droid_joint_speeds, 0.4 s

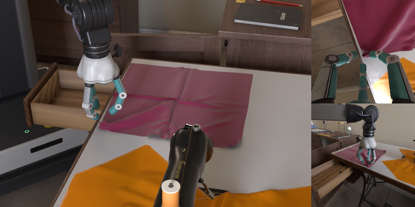R joints 5 247 248 0 -90 -5, 985 -76 805, 1 0 -100, 100 0 1, 34, tips 0 -25 146, 22 13 146, -22 12 146. Torso joints 571. Camera 1883 -502 1458, -71 46 -54, 54 84 0

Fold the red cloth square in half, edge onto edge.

[0.00, 0.000, 0.000, 0.00, 0.00, 0.00, 0.76, 0.000, 0.000, 0.000, 0.000, 0.000, 0.000, 0.000, 0.000, 0.000, 0.054]
